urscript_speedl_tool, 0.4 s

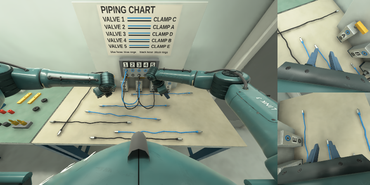R 191 454 431, 56 83 4, 6 0 -100, 33. L -222 422 410, -40 82 42, 72 0 69, 37. Base. Head 0 45. Camera 567, 0 71 71, 100 0 0

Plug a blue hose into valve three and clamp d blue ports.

speedl(in_tool([-0.004, 0.020, 0.053, -0.40, 0.00, 0.55]), a=5) # right
rq_move(179) # right
speedl(in_tool([-0.001, -0.064, 0.120, 0.39, -0.01, -0.55]), a=5) # left
rq_move(170) # left
set_base([0.000, 0.000, 0.000])
set_head([0.00, 0.00])
